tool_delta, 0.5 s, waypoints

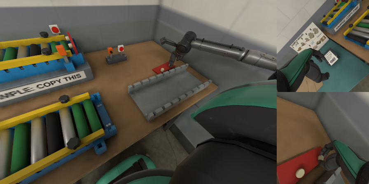R 249 364 554, 2 100 4, 32 -4 95, 13, tips 15 33 125, 23 63 124, 6 61 125, -10 43 56, -22 42 51. L -582 182 -206, 0 100 1, 35 1 -94, 46, tips 15 -16 124, 24 -78 126, 7 -77 125, -10 -40 66, -22 -39 59. Base. Head -32 42. Camera 1245, 7 77 64, 100 -9 0

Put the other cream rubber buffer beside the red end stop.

R500500504500500500487t501513496i499495498m500494497r501499500l500500500 L500500499500500500499t500499500i500500500m500500500r500500500l500500499 B500500500 E503500
